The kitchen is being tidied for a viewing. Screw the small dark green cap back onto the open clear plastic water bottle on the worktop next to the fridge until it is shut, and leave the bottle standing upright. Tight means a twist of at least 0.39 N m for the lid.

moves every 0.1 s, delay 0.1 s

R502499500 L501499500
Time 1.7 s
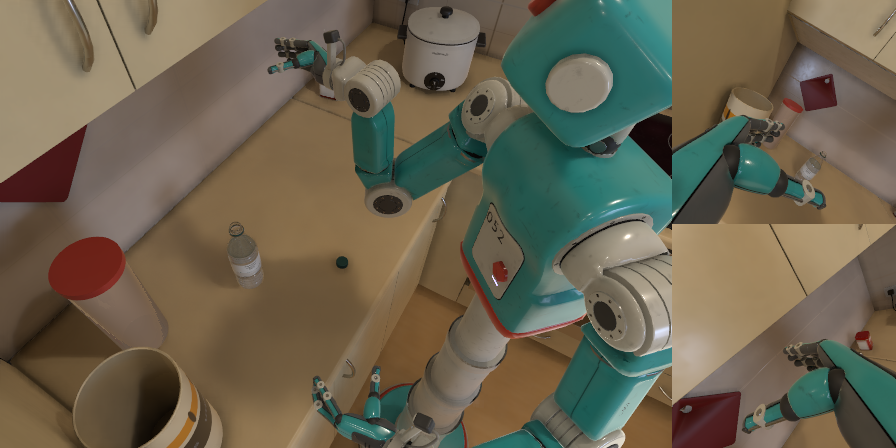C553 R478590399400507505505504600063t510492581i514569582m503570583r492570580l481569568e524639377 L503640296483511598598497518064t510508581i514431582m503430583r492430580l481431568e576649282

R502501500 L501501500
R502504500e499504492 L502504500e499504498
R501508501e498508486 L502508501e500508497
R501512500e497512484 L501512500e500512496
R501516500e498515485 L501516500e499516496
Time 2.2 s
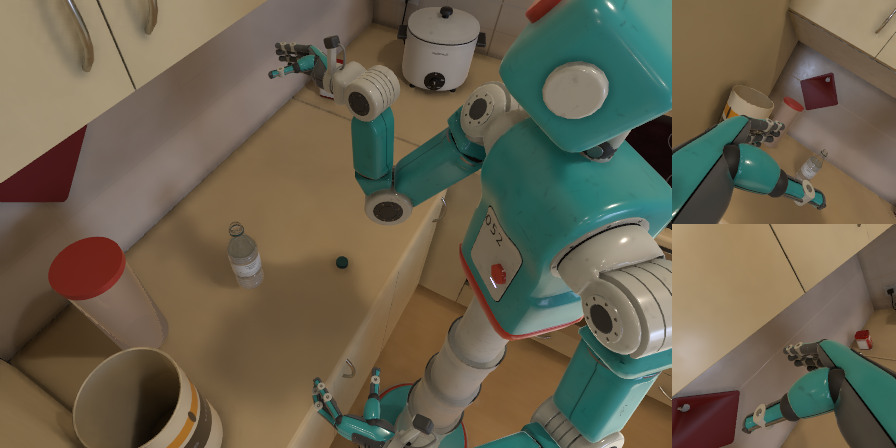C553 R478593399400507505505504600063t510492581i514569582m503570583r492570580l481569568e524641374 L503643296483511598598496518064t510508581i514431582m503430583r492430580l481431568e577650281

R502520500e498519486 L502520500e500519497
R502523500e501522487 L502523500e500521498
R502527501e504524487 L501527500e499521499
R501525501e502522489 L501524501e499521499
R501523501e500521491 L501522501e499521498
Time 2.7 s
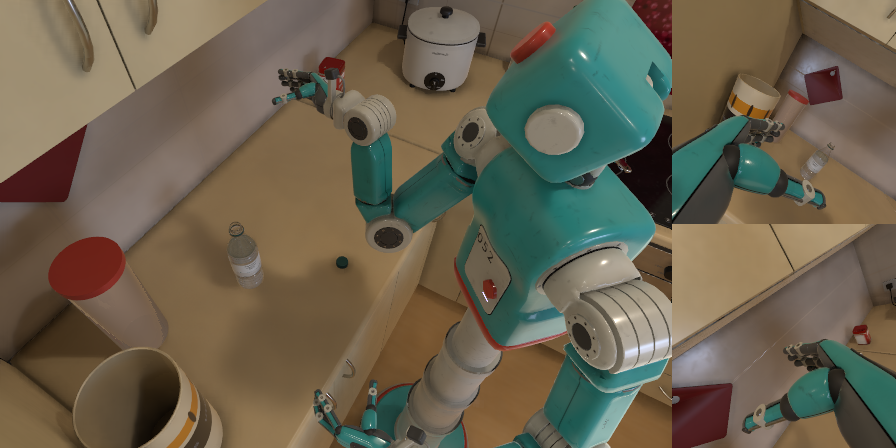C553 R478606399400507505505504600063t510492581i514569582m503570583r492570580l481569568e524654366 L503656296483511598598496518064t510508581i514431582m503430583r492430580l481431568e577662280

R501521500e499520492 L501521501e499521498
R502519500e497519493 L501520500e499521498
R502520501e497519494 L502520500e499521498
R501521501e499520494 L502521500e499521498
R501521501e499520494 L501521501e499521498
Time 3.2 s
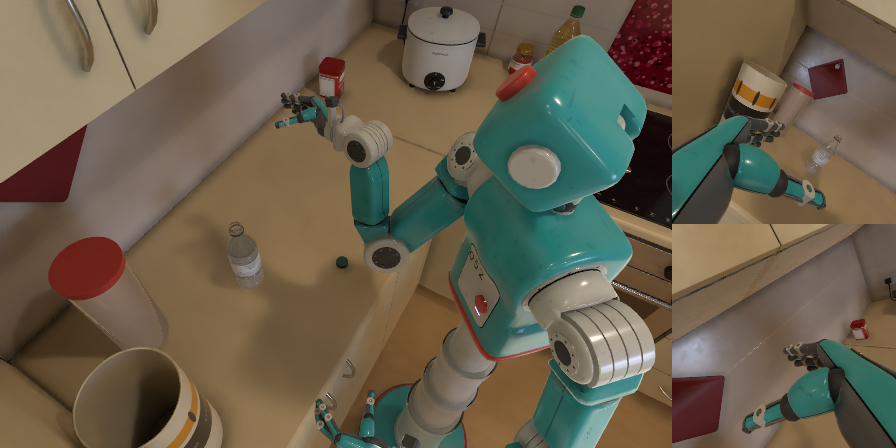C553 R478617399400507505505504600063t510492581i514569582m503570583r492570580l481569568e524664363 L503667295483511598598496518064t510508581i514431582m503430583r492430580l481431568e578673279

R502522501e499520493 L501522501e499521499
R502521500e498520494 L501521501e499521499
R501521500e499520494 L501521500e499521499
R501521501e499519494 L501521500e499521498
R501521501e498519495 L502520501e499521498
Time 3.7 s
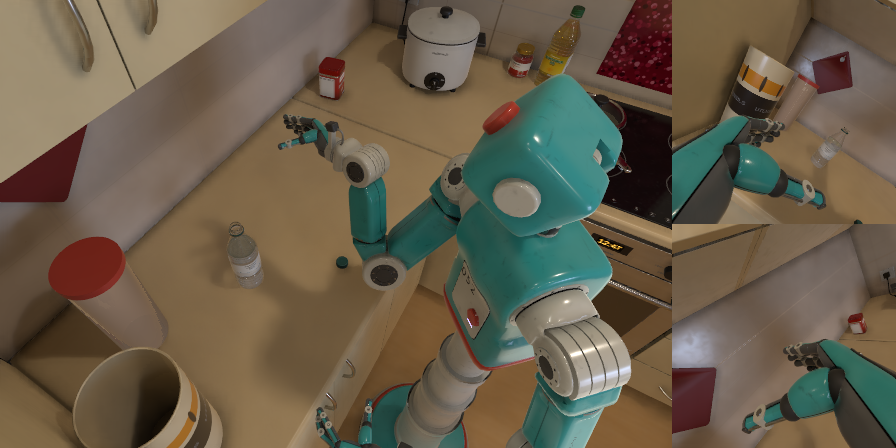C553 R478628398400507505505504600063t510492581i514569582m503570583r492570580l481569568e523672360 L503678295483511598598496518064t510508581i514431582m503430583r492430580l481431568e578682279

R501521501e498519493 L502521501e499522499
R502520501e497517490 L501521501e498522499
R502521501e498515484 L501522500e498521498
R501522501e499513480 L501522500e499521498
R500521500e498514484 L501520501e499521498
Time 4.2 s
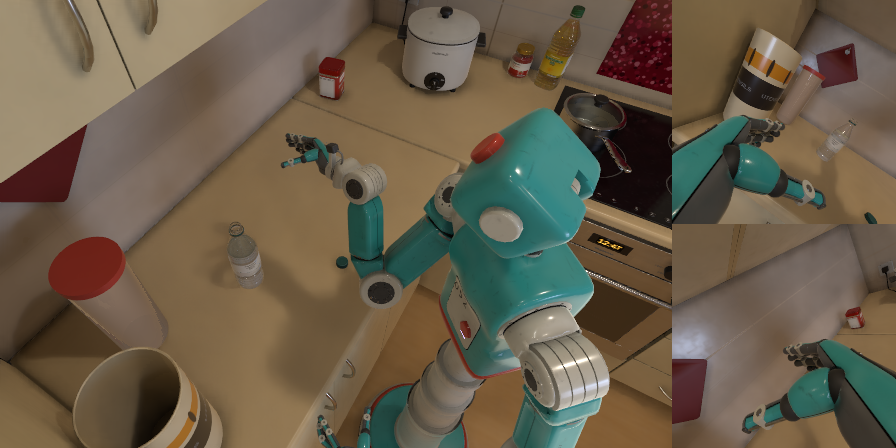C553 R478640399400507505505504600063t510492581i514569582m503570583r492570580l481569568e522683353 L503690295483511598598496518064t510508581i514431582m503430583r492430580l481431568e578695278

R500521500e498517492 L501520501e499521498
R500523501500500499500e499521497 L501520501e499521498
R500524501e500522499 L501521501e499521499
R500524501500500499500e501523499 L501522501e499521499
R500522500e499522500 L501520501e499521499
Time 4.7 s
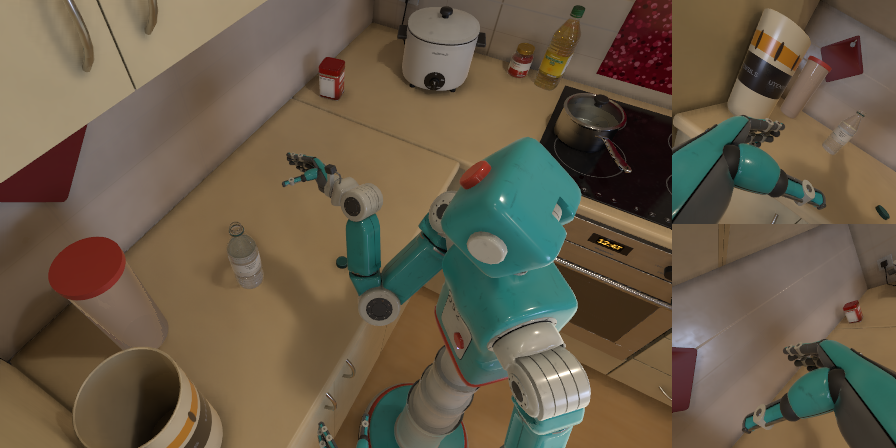C553 R477652398400508505505504600063t510492581i514569582m503570583r492570580l481569568e522693351 L503701296483511598598496518064t510508581i514431582m503430583r492430580l481431568e578706277

R499522500e498522500 L501520500e499521498
R499524500500500499500e499523499 L501521500e499522498
R499524501e499523499 L501521501e499522498
R500521501e497521500 L501519501e499521497
R500516501e494519501 L501515501e499520496
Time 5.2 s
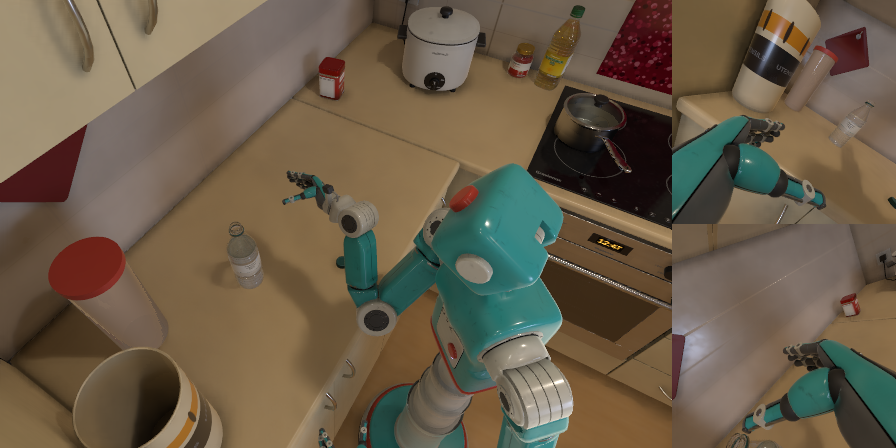C553 R476663398401509505505504600063t510492581i514569582m503570583r492570580l481569568e521703351 L503711296483511598598496518064t510508581i514431582m503430583r492430580l481431568e578715277

R500512500501500499500e495514501 L501510501e499515496
R501507501e498508500 L501506501e499508497
R501503501500500500500e501503499
hold
hold
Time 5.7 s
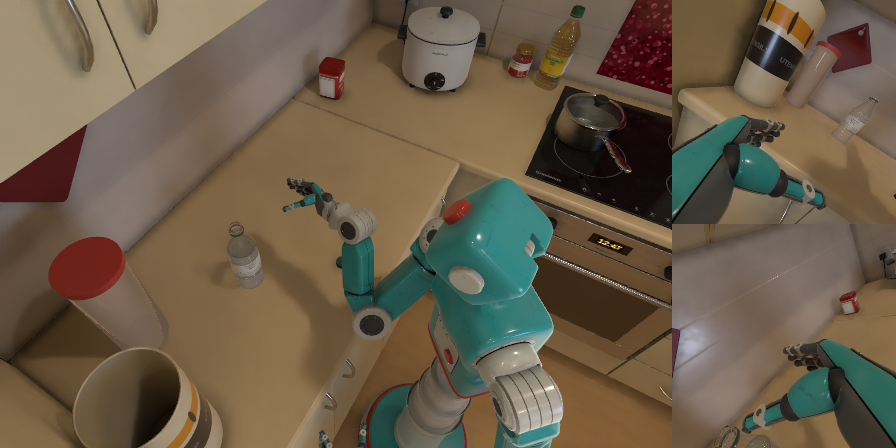C553 R476668398401510505505503600063t510492581i514569582m503570583r492570580l481569568e519709351 L503715296483511598598497518064t510508581i514431582m503430583r492430580l481431568e579722275

hold
hold
Ri499500500m500494500r500498500
Ri498500500m500478495r500485499l501492503
Ri497500500m501464481r501462487l503472502
Ri497500500m501467471r501460471l505459487
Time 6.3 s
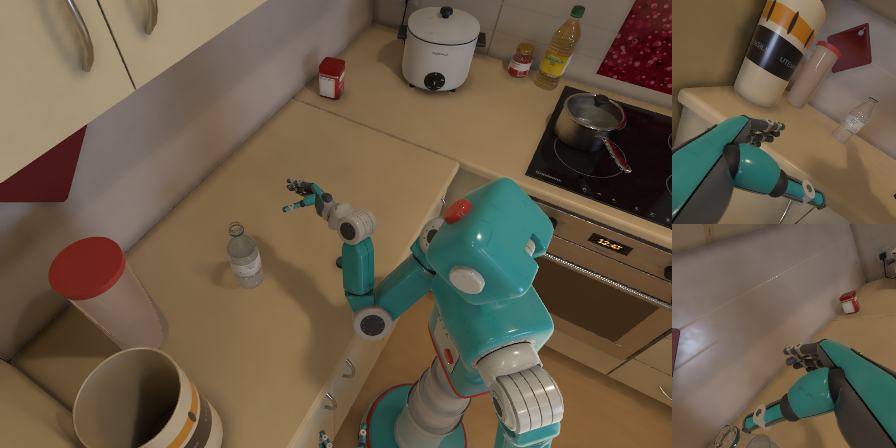C553 R476668398401510505505503600056t510492581i512569582m502547577r492552579l483558571e520709351 L503715296483511598598496518064t510508581i514431582m503430583r492430580l481431568e579722275

Rm502481474r501474466l504467471
Rm502494485l502484471
Rm500499494r500499492l500498484
Rm500500497r500500498l500500496
Rr500500499l501500499
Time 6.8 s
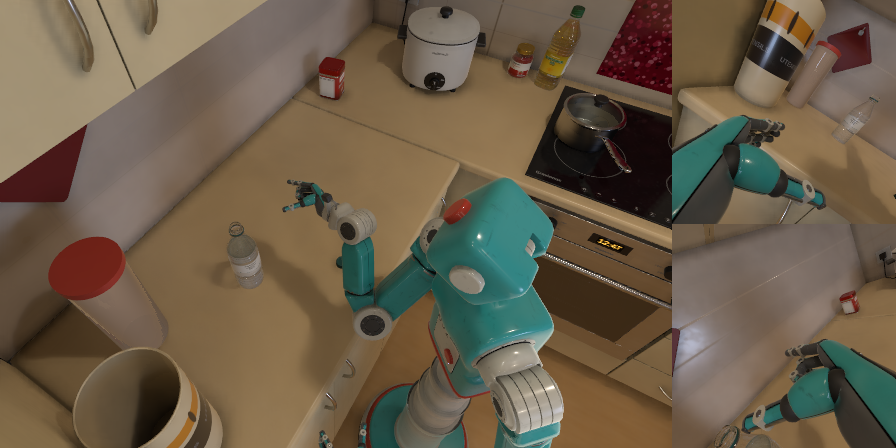C553 R476668398401510505505503600047t510492581i510569582m504529550r493526546l486525541e520709351 L503715296483511598598496518064t510508581i514431582m503430583r492430580l481431568e579722275

Rr500501498l501500499 Li499500500m500506500r500502500
Rr500500499 Li498500500m500523495r500515499l501508503
Rr500500499l500500499 Li497500500m501536481r501538487l503528502
Li497500500m501532470r501540471l505541487
Lm502518475r501526468l504533471
Lm501505487r501507477l502516471
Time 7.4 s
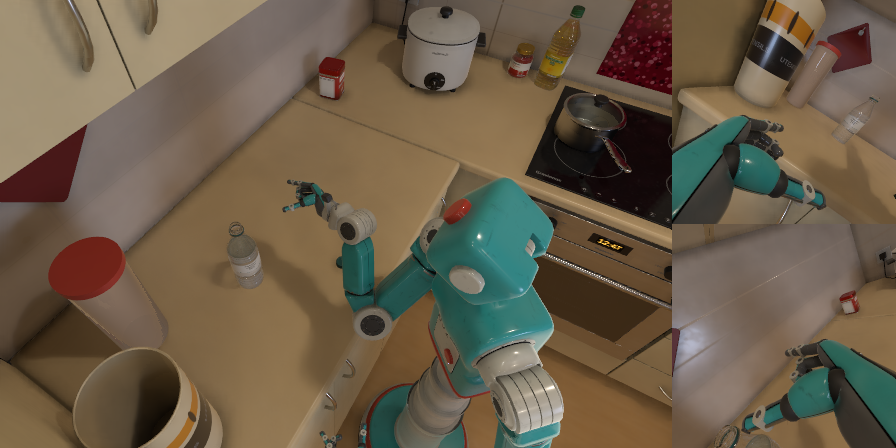C553 R476668398401510505505503600047t510492581i510569582m504529549r493526544l486525540e520709351 L503715296483511598598496518050t510508581i511431582m503466565r492465569l484459569e579722275

Lm500502494r500501490l500502484
Lm500501496r500500496l500500496
R500503501501499498500t500507501i500495501l500501499 Lr500501498l501500499
R496513502503495493500e505513518 Ll501500499
R493524503506490488500t500506501i500494501e510522533
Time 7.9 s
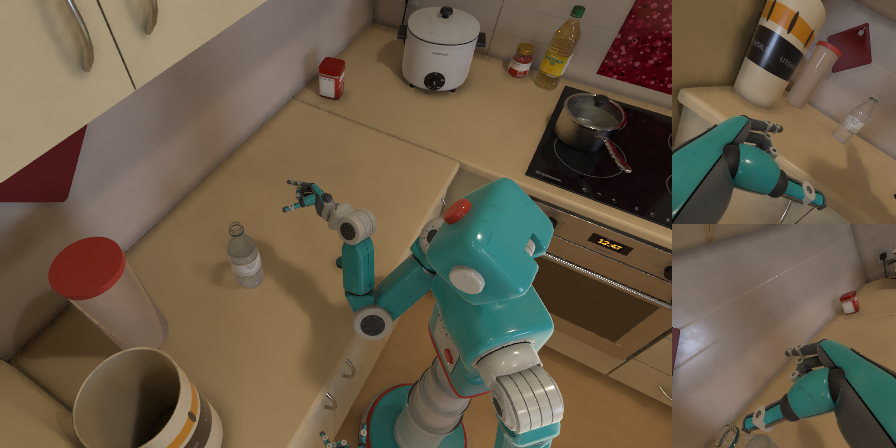C553 R476668398401511504505503600045t510493582i510568582m504529549r493526544l486525540e520709351 L503715296483511598598496518047t510508581i510431582m504472549r493473545l486475541e579722275

R493531505508486484500t500509501i500491501m500500499r500500499e516524542 L502499501r500500499l500500499
R495534506509484481500t500501500i500499500e519521545
R498535507509483481500t500511500i500489500e522517547
R502534509509482481500t500497499i500503499e526513548
R507532510509481482500i500503499e527507543 Ll500499500
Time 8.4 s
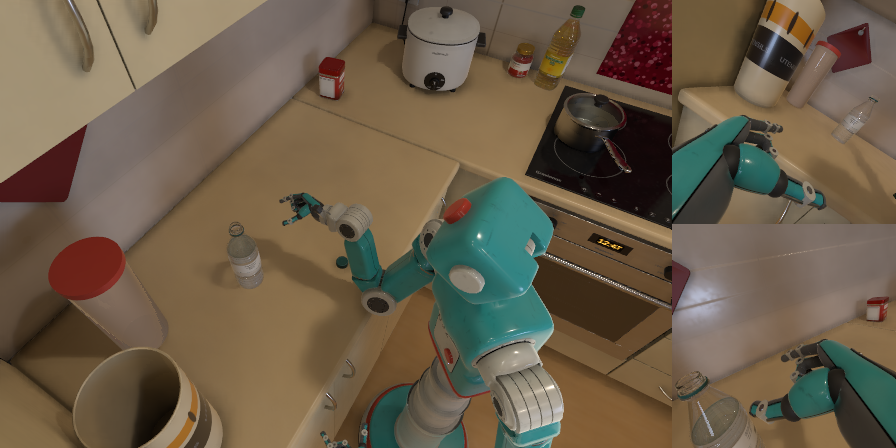C553 R473686400411542483476490597027t510505583i510556583m504529549r493526543l486526539e531721377 L503715296483511598598496518047t510508581i510431582m504472549r493474544l486475540e579722275

R512529510508481482500m500500501e525503533
R517528510508480483500i500502500r500500501e524502526
R520526510508479484500
R524525510507479485500
R527524509507478487500
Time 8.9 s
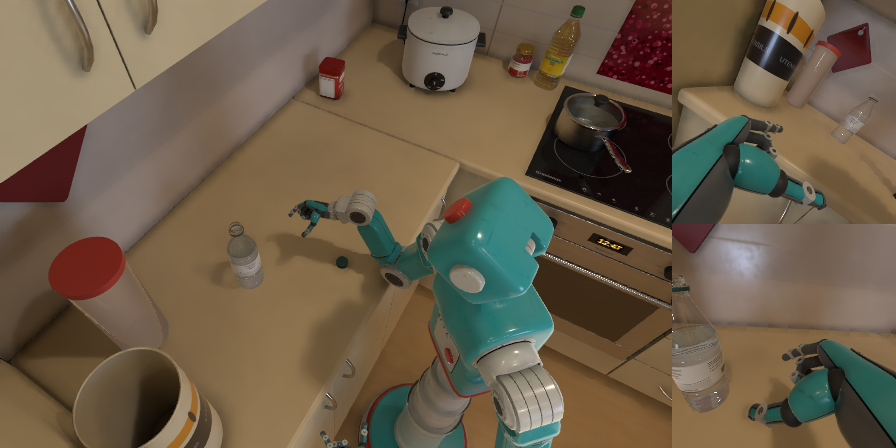C553 R481702405438570464441490580035t510500582i510562583m504529549r493526544l486526539e545722391 L503715296483511598598496518047t510508581i510431582m504472549r493474544l486474540e579721275

R530524508506477488500
R532523506506476489500
R533523502506475490500
R532523498505475492500
R529522495504477494500
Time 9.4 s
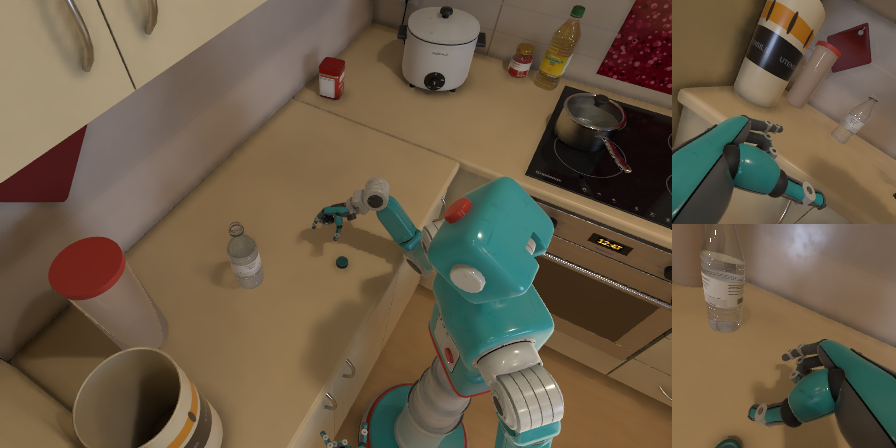C553 R497715408472584453412497547035t510500582i510562583m504529549r493526544l486526539e560721396 L503715296483511598598496518047t510508581i510431582m504472549r493474544l486474540e579721275

R523519494503482497500
R514511496502490498500
hold
hold
hold
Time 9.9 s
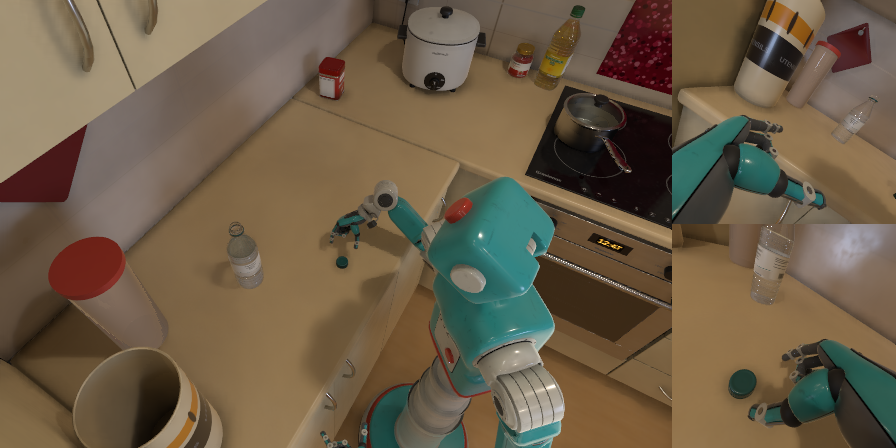C553 R505722406486587452404500528035t510500582i510562583m504529549r493526544l486526539e565720395 L503715296483511598598496518047t510508581i510431582m504472549r493474544l486474540e579721275

R500509493
R500518486e509504486
R500519484e513502489
R500516487e513499494
R500512490e511498497
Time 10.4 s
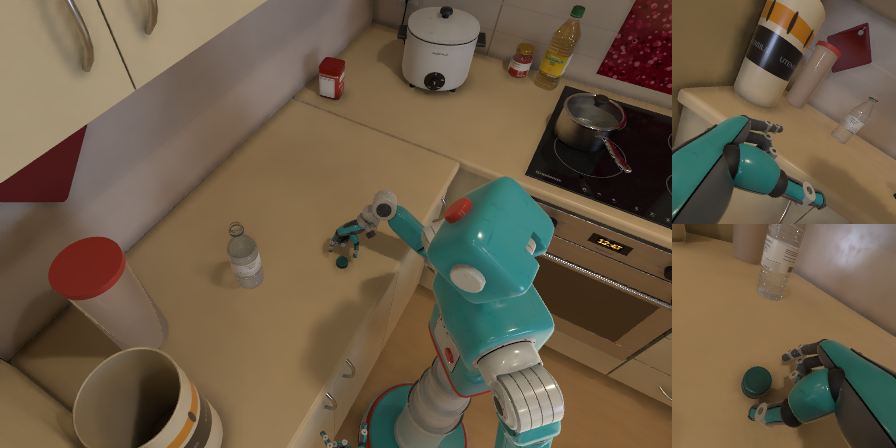C553 R505728401486587452404500528035t510500582i510562583m504529549r493526544l486526539e569721391 L503715296483511598598496518047t510508581i510431582m504472549r493474544l486474540e579722275

R501509493e508498498
hold
R501501499
hold
hold
hold
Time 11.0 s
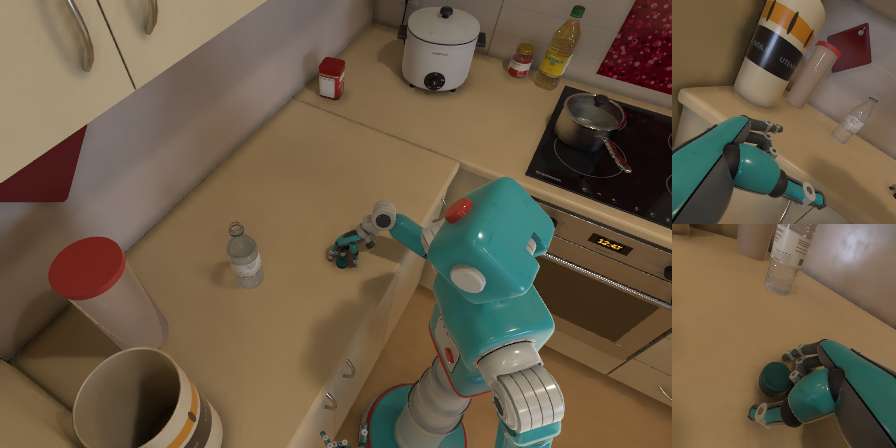C553 R505732398486587452404500528035t510500582i510562583m504529549r493526544l486526539e572721390 L503715296483511598598496518047t510508581i510431582m504472549r493474544l486474540e579721275

hold
hold
R502499500
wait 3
Rt500506500i500496500
hold
Rt500506500i500496500
Rt500505500i500496500
Rt500505500i500496500
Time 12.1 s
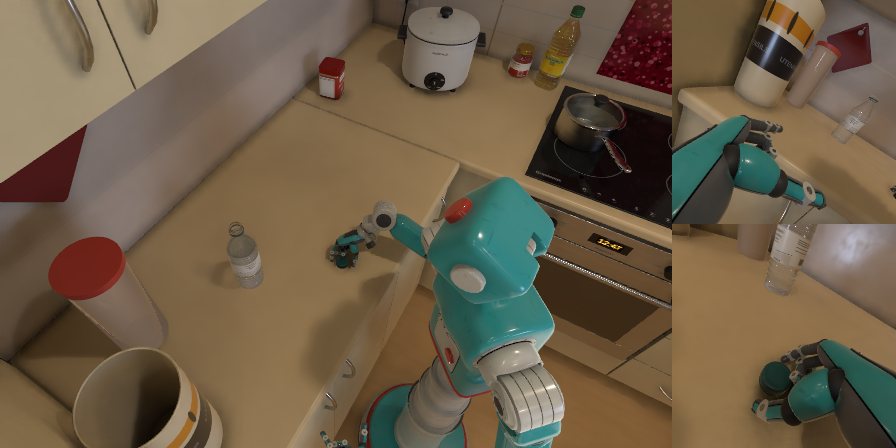C553 R505732398486587452404500528028t510505582i510558583m504529549r493526544l486526539e572721390 L503715296483511598598496518047t510508581i510431582m504472549r493474544l486474540e579721275

Rt500505500i500496500
Rt500504500i500495500
Rt500504500i500495500
Rt500504500i500495500
Rt500504500i500495500
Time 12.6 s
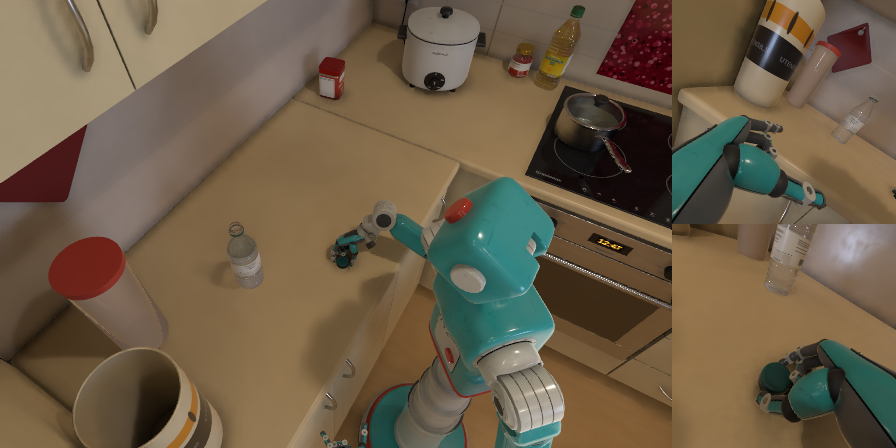C553 R505731398486587452404500528018t510512582i510551583m504529549r493526544l486526539e572721390 L503715296483511598598496518047t510508581i510431582m504472549r493474544l486474540e579721275

Rt500503499i500496499m500500499r500500499
Rt500508498i501491498m500500498l500500499
Rt501513497i502486497r500500498l500500498
Rm500500498l501500498
Rt501514497m500500498r500500498
R501497500m500500498r500500498l501500498 L500498501t500494501i500505501
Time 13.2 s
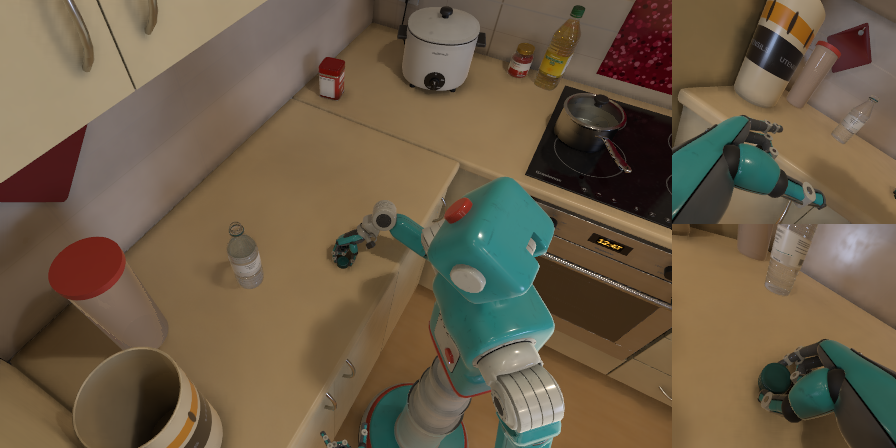C553 R505732398486587452404500528016t510513582i511549583m504529547r493526542l486526537e572721390 L503715296483511598598496518047t510508581i510431582m504472549r493474544l486474540e579721275

R501483500500499500500m500500498e501493515 L495491503500502500500
R499467497500497500500t502514497m500500498r500500498e498489526 L490483507501505500500t500496501
R495456487499493501500e485488531 L485475510502508501500t500489501i500511501m500500499l500500499
R490451476499488501500i500486496m500500498r500500498l500500499e470488532 L483471511502509501500t500499500i500501500m500499500
R485454465500484500500 L481469512502509501500
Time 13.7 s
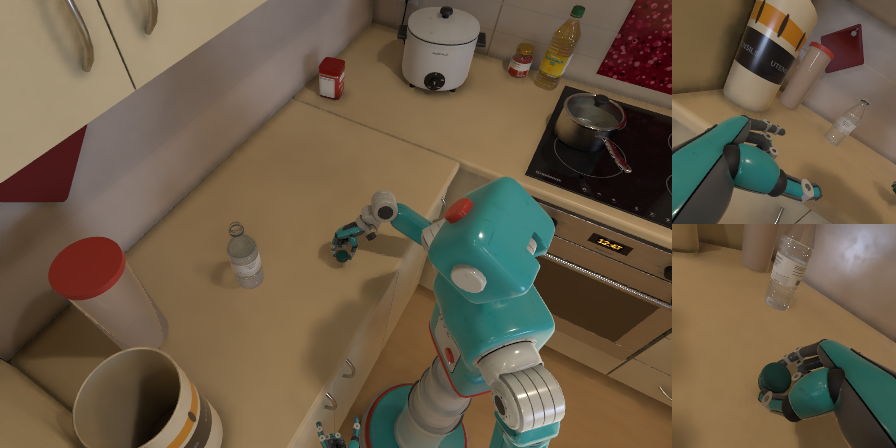C553 R504720396488587451403500523016t510513582i511549583m504529544r493526540l486526535e570717399 L500709298489509599599497511037t510501583i510438583m504472549r493474544l486474540e572721273

R481460457500481500500 L481469512502509500500t500505499i500495499
R480463452500479500500i502487497m500500498r500501499l500501499 L482468512502509500500
R480463452500479500500 L483469512502509501500
R483465456499480500500 L484471511502508501500
R485468460499481501500 L486474510501507501500
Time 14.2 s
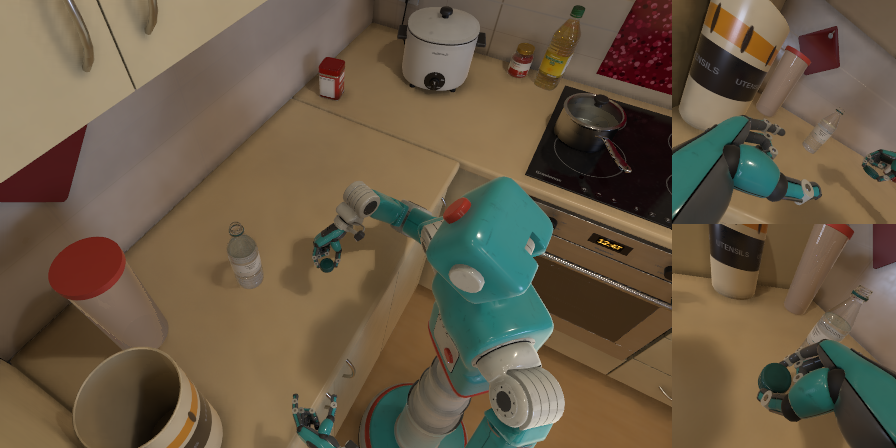C553 R494699374505587451401500490016t511513582i509549583m504529542r493527538l486527534e544705414 L490693305505506600600497495039t510502582i510436583m504471549r493474543l486474539e554715270

R486471464499483501500e464450508 L488476509501507500500
R488475470499486500500 L489479508502506500500
R489477474499488500500t499514497m500501500r500501499 L490481507502505501500
R489477473499487501500 L491482507501505501500
R486472466499485501500 L488478508501506500500
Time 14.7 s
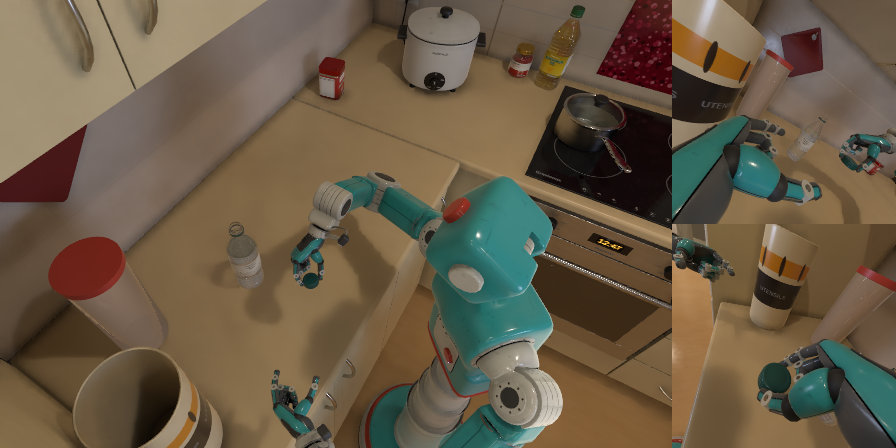C553 R487685357519586454407501462016t511513582i509549583m504529541r493527538l486527534e524686415 L482681310517504598599498483039t510502582i510436583m504471549r493474543l486474539e541708272

R483465459500482500500 L484472509502507500500
R483461456500482501500 L483470511502509501500
R485463458500484501500 L484471511502509501500e474465510
R488468464500488501500 L487475510502507500500e479466509
R492474471500491501500 L490478508501505500500
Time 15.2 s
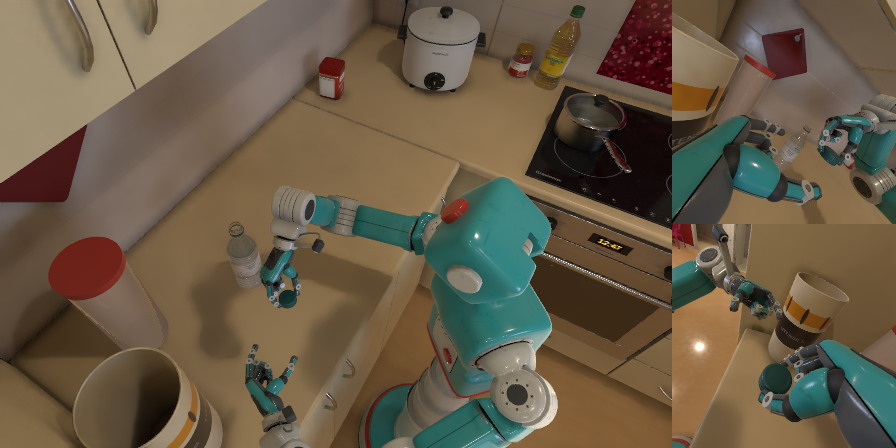C553 R477667336533587462424500435016t509513582i509549583m504530541r494528537l486527534e502674387 L473667315532501595595499468039t510502582i510436583m504471549r493474543l486474539e526691277

R496484482 L495486506501503501500
L500494503
L502498501500500500500
hold
hold
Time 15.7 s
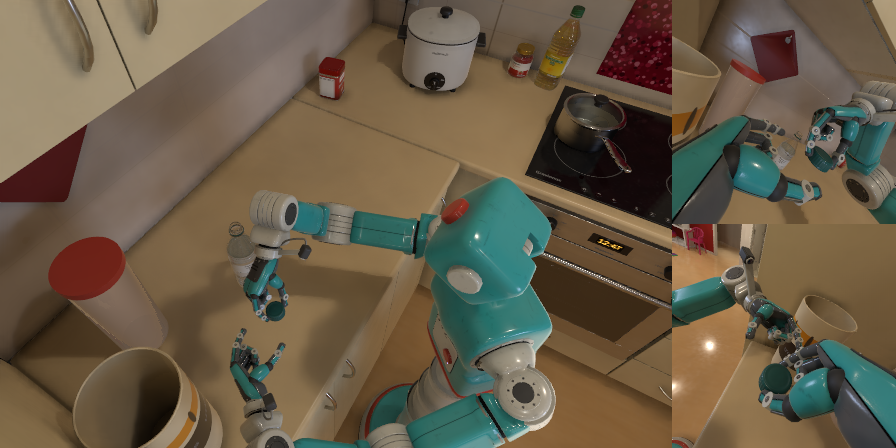C553 R475661330534587464428500431016t509513582i509549583m504530541r494528537l486527534e501670381 L471662317536500593593500464039t510502582i510436583m504471549r493474543l486474539e524686279

hold
R502499499500499500500
L504500500
R502499500500500500500 L506499500
hold
hold
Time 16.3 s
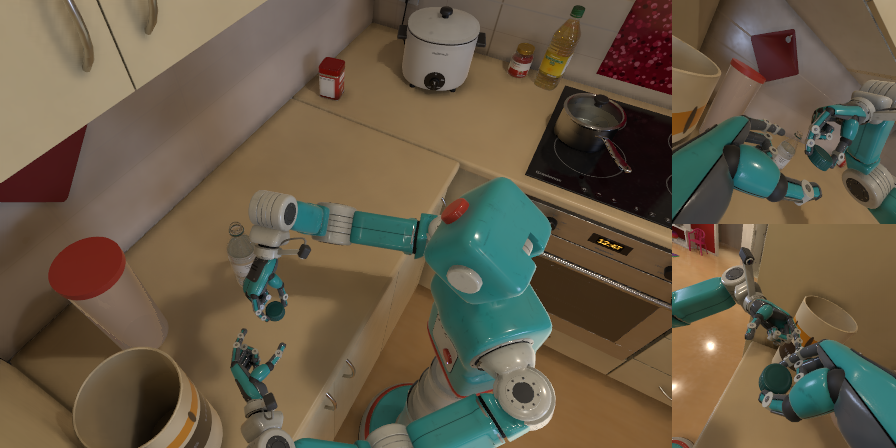C553 R475661330535587464428500431016t509513582i509549583m504530541r494528537l486527534e501670381 L471662317536500593593500464039t510502582i510436583m504471549r493474543l486474539e524687279

R502500500
hold
L503500501
L505500510
Rt502514497r500501500 L509499521
L510499524
L509499520
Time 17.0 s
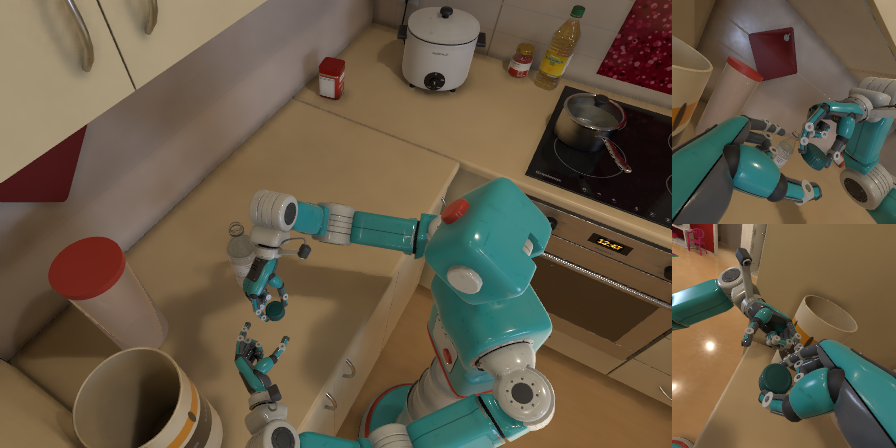C553 R475661330535587464428500431016t509513582i509549583m504530541r494528537l486527534e501670381 L472662321536500593593500464039t510502582i510436583m504471549r493474543l486474539e524689280

L507499515
L506499511
L505499506
hold
Lm500501500
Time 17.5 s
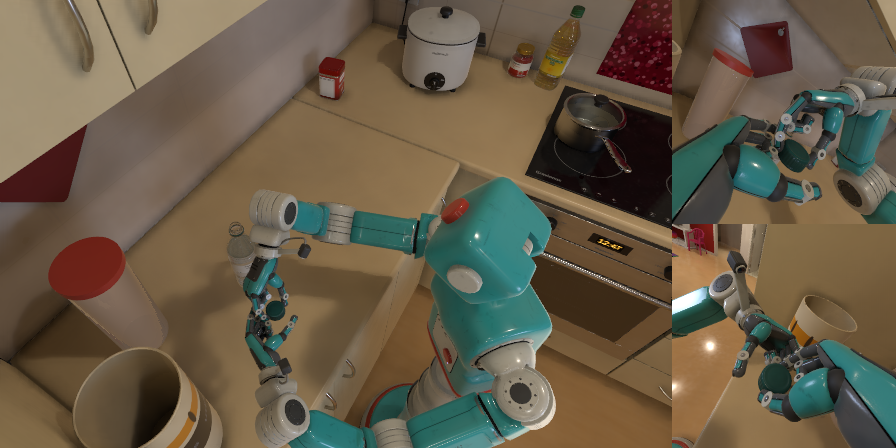C553 R475661330535587464428500431017t510512582i509548582m504530541r494528537l486527534e501670381 L475662329536500593593500464039t510502582i510436583m504471549r493474543l486474539e524692282

hold
Lm500501501
Lt500494500i500506500
L503499501
Li500506500
Lt500495500i500506500
Lt500495500i500506500
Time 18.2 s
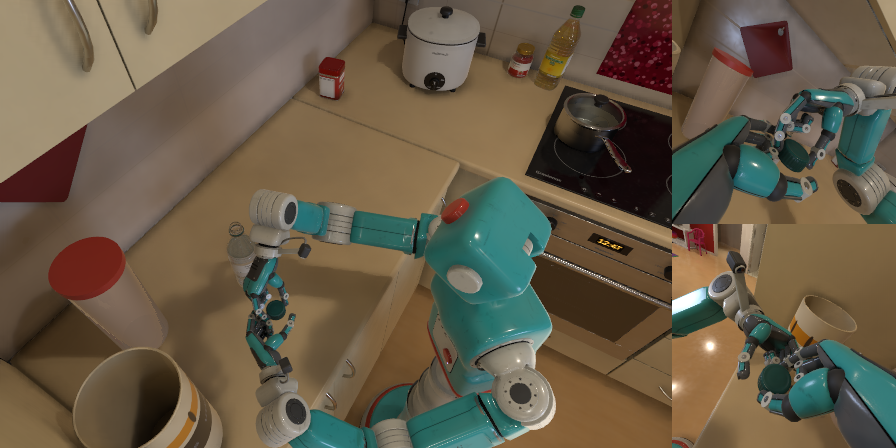C553 R475661330535587464428500431017t510512582i509547582m504530541r494528537l486527534e501670381 L475662329536500593593500464030t510497582i510442583m504472549r493474543l486474539e524692282

Lt500495500i500506500
Lt500496500i500505500
Lt500496500i500505500
Lt500495500i499500500
Li500499500
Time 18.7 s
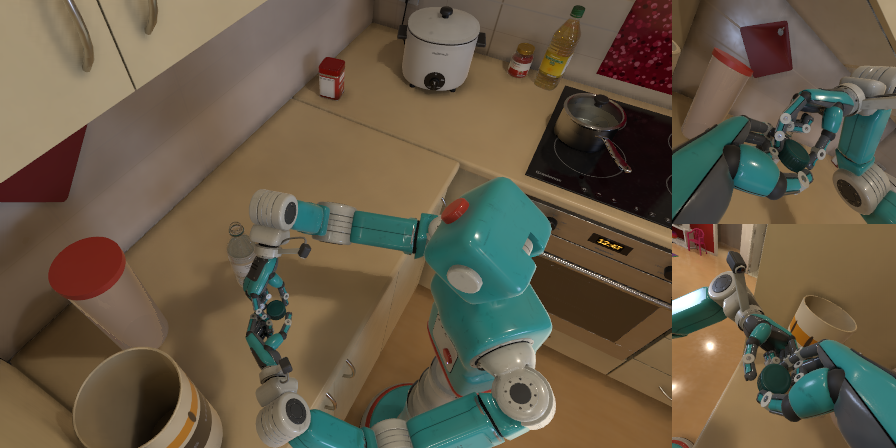C553 R475661330535587464428500431017t510512582i509547582m504530541r494528537l486527534e501670381 L475662329536500593593500464020t510491582i510449583m504472549r493474543l486474539e524692282

Rt499515497i502489498 Lt500496500m500499500
Lt500499500i501502500
Lt500493499i501509499
Lt501487497i502515497m500500498r500500498l500500498
Lt501484496i501517496l501500498
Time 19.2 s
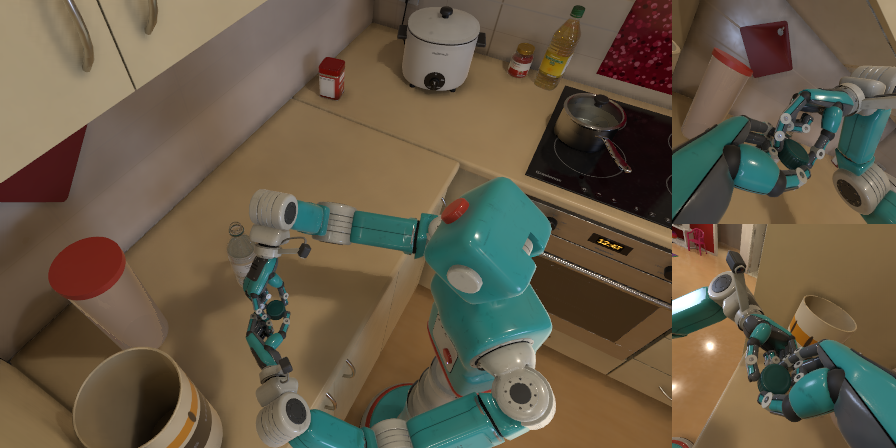C553 R475661330535587464428500431017t509512582i510547583m504530541r494528537l486527534e501670381 L475662329536500593593500464017t510487582i510449583m504471548r493474543l486474539e524692282

Lt501487497i501514497m500500498
L502500500t501489498i501512498m500500498r500500498l501500498
Rt502515496
Lm500500498r500500498
Rt502509499i501494499 Lt501493499i500508499r500500498l500500499
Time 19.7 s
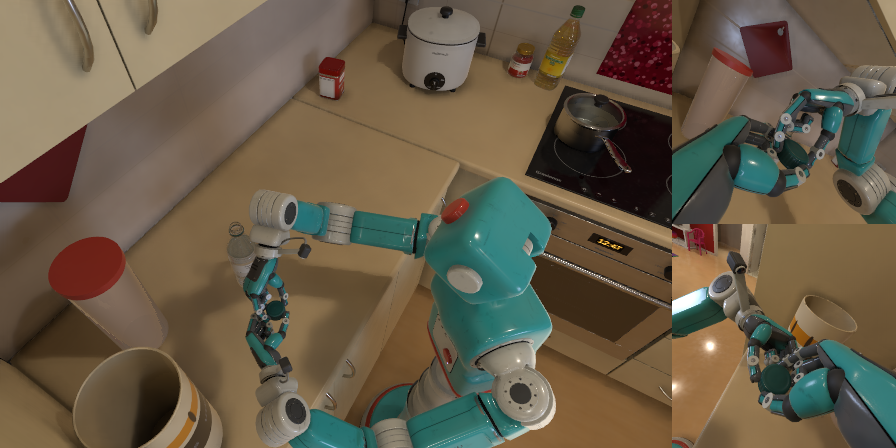C553 R475661330535587464428500431017t508512582i510548583m504530541r494528537l486527534e501670381 L475662329536500593593500464016t510487582i510450583m504471545r493474540l486474536e524692282

Rt500501500i500499500 Lm500500498r500499499
Rt499498500i500502500 Lm500500499l500499499
Rt500496500i500504500
Rt500493500i500509500m500500502r500500501l500500501
Rt501493500i500510500m500499504r500498502 Lt501490498i502509498r500499499
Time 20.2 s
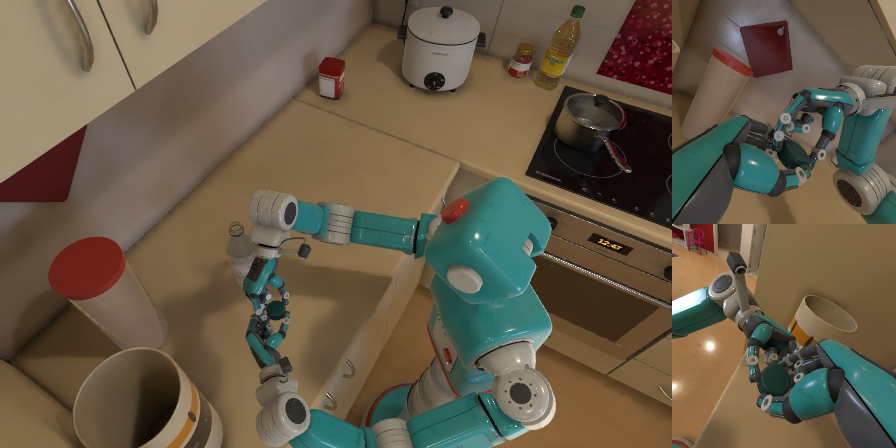C553 R475661330535587464428500431020t508509582i510549583m504530541r494528537l486527534e501670381 L475662329536500593593500464017t510487582i509450583m504471543r493473539l486473535e524692282

Rt501497500i500511499m500499505r500498503l500499503 Lt500488498i502511498
Ri499511499m500499505r500499504l500499502 Lt500487497i502512497
Ri499512499l501498503 Lt501485496i502514497m500500499r500499499l500500499
Ri499512499m500500502r500500503l500499503 Lt502484495i502515496
Ri499513499m500500501 Lt502483495i502516496
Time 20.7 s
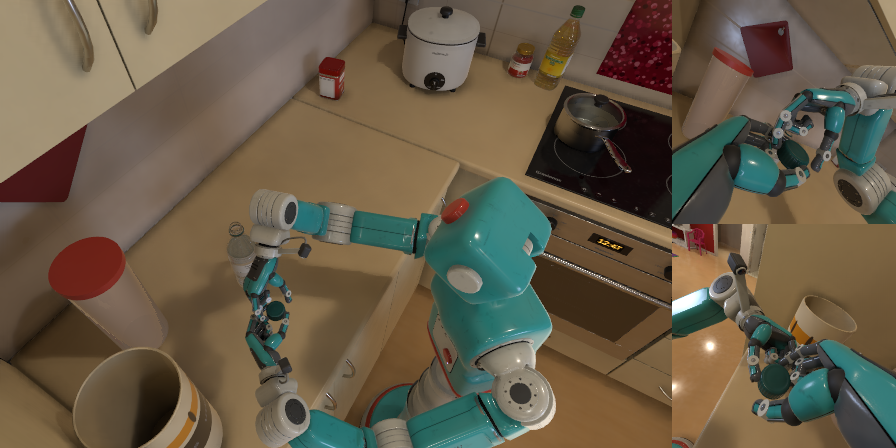C553 R475661330535587464428500431026t509504582i510552582m504528548r494527541l486526537e501670381 L475662329536500593593500464016t510487582i510451583m504471542r494472538l486473534e524692282

Ri499513499l500500501
R499495502i499513499m500500501 Ll500499500
R495484508i499514499
R495482519498503499500i499507499 Lt501486497i501514497r500500499
R499492532495508496500i499499500 Lt501491498i500509498
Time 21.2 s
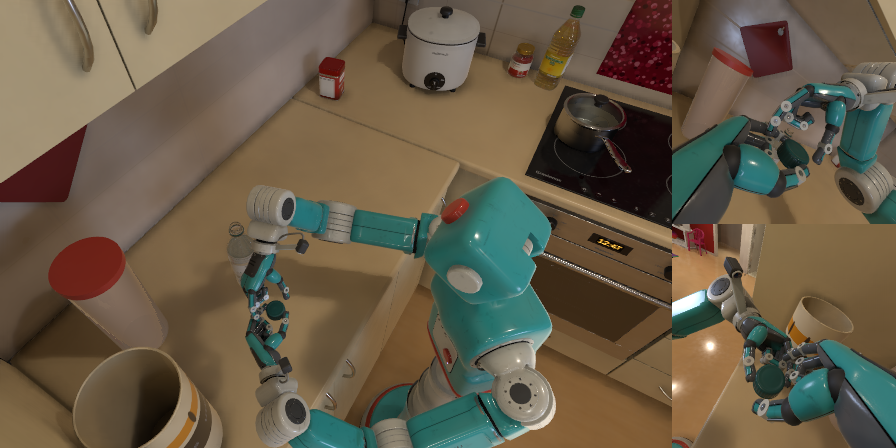C553 R474658332535587464428500431032t509504582i510563582m504528549r494527543l486525539e501667381 L475662329536500593593500464016t510486582i510451583m504471542r494471537l486472534e524692282

R505507543492514493500i500493501 Lt501493499i500507499m500500501r500501500
R509518550489518492500i501492501 Lr500501501l500501501
R512523553486522491500
R513525552484524491500 Lm500500501r500500501
R513524547484523493500i500499500
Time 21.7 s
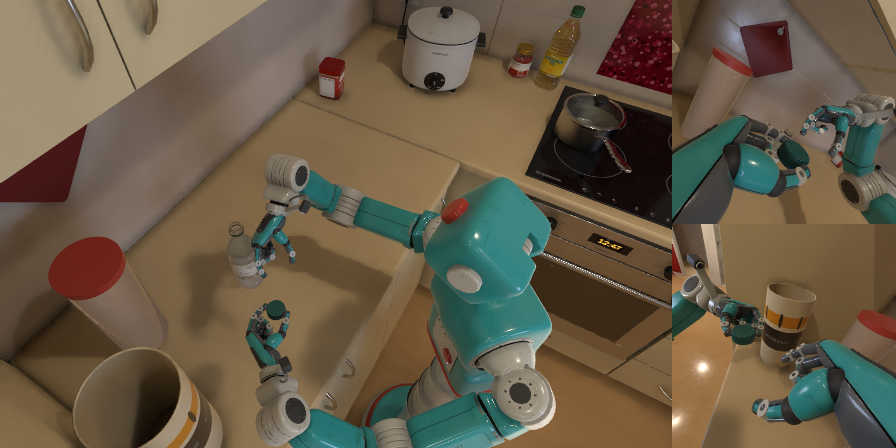C553 R476663356530572438410499456029t509504582i510558583m504529549r494527543l486525539e513681406 L475662329536500593593500464017t510487582i510450583m504471542r494472538l485473534e524692282

R512521539485521495500e545526534
R510519535486519496500e534533514
R507522536485521497500e529542500
R505526541483523498500e530547491
R502530543482525499500
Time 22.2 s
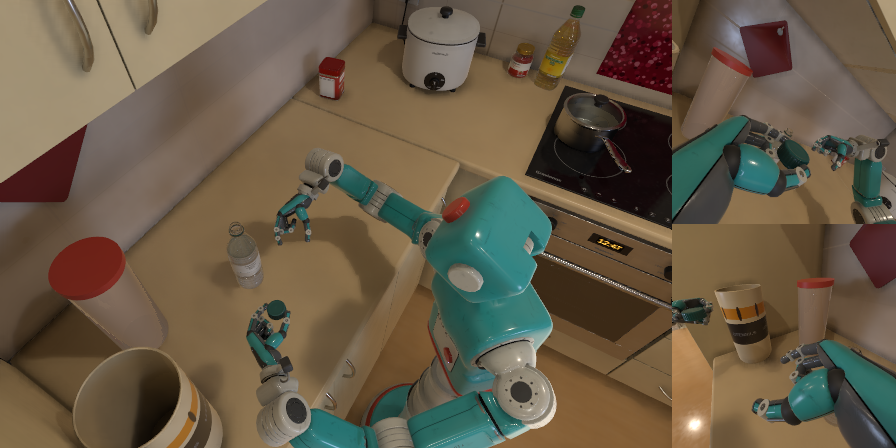C553 R479672374509552415401499489028t509505582i510557583m504529549r494527543l486525539e529695414 L475662329536500593593500464017t511487582i510450583m504471543r494472538l485473535e524692282

R499532542481525501500
R490535538481525503500
R480539532482525504500 Lt499492499
R471540524484524505500
R466538516485522506500
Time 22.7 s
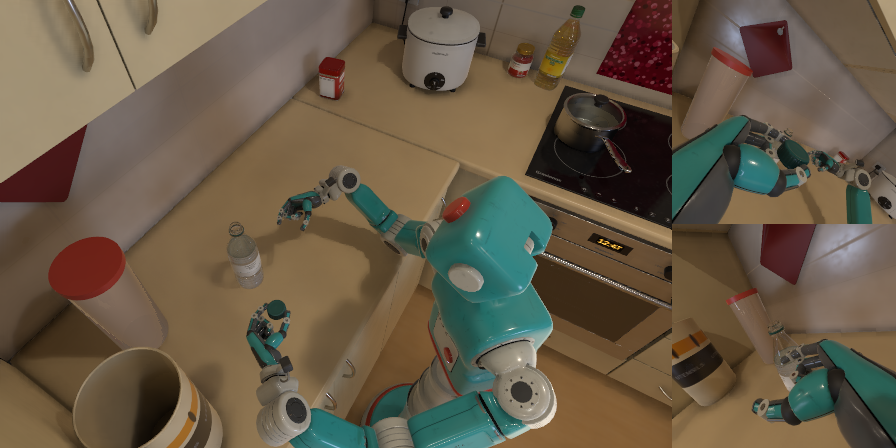C553 R473690396463518409407500537028t509505582i510557583m504529549r494527543l486525539e542717400 L475662329536500593593500464017t510487582i510450583m504471543r494472538l485473535e524692282

R467534510488518506500
R472528506492513505500
R482518502496507503500
R493507499498503501500
hold
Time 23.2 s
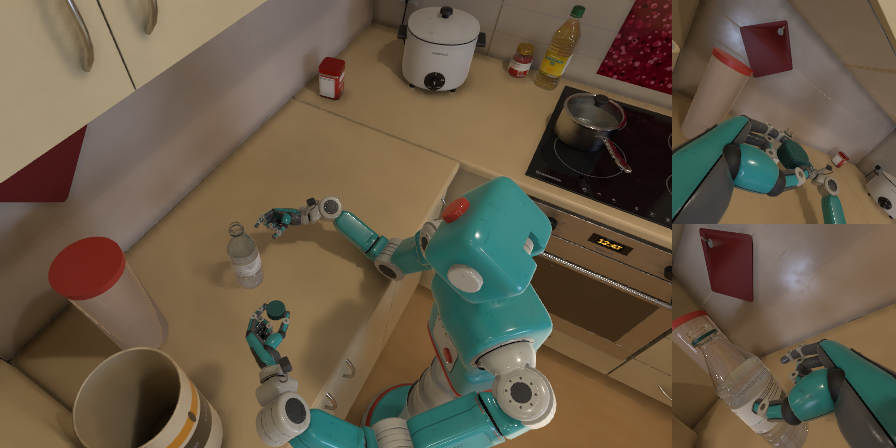C553 R459703402442500419419500558028t509505582i510557583m504529549r494527543l486525539e537720392 L475662329536500593593500464017t509487582i510450583m504471543r494472538l485473535e524692282

hold
Lt502492499
hold
hold
hold
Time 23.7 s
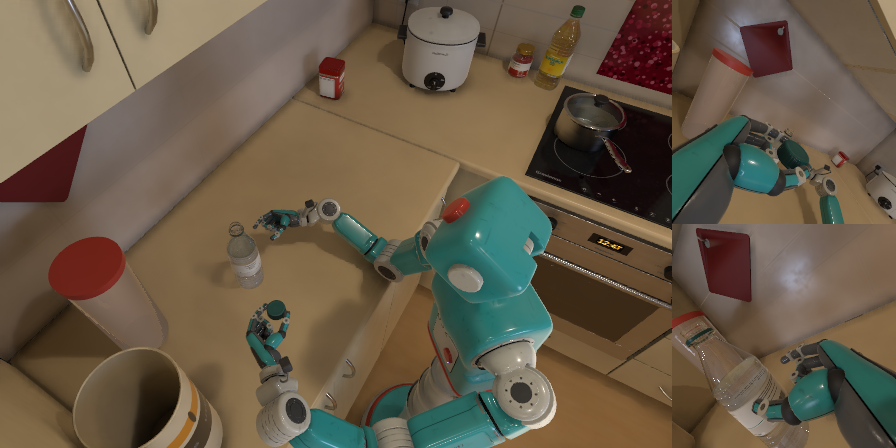C553 R459704401441500419419500559028t509505582i510557583m504529549r494527543l486525539e537720391 L475662329536500593593500464017t510487582i510450583m504471543r494472538l485473535e524692282

R502498499
hold
hold
hold
Ri500501500 Lt499492498
Rt500494500i500508499m500502506r500500503l500500501
